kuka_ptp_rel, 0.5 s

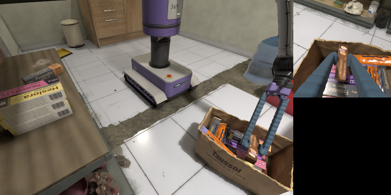R joints -7 99 55 105 -40 -39, 908 -153 212, 25 -60 -76, -93 -36 -1, 36. Torso joints 15. Camera 936 -778 825, -64 43 -63, 57 82 -1

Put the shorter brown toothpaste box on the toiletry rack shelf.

PTP_REL {A1 -0.09, A2 -6.81, A3 9.71, A4 -3.20, A5 0.79, A6 4.31}
GRIP(30.7)
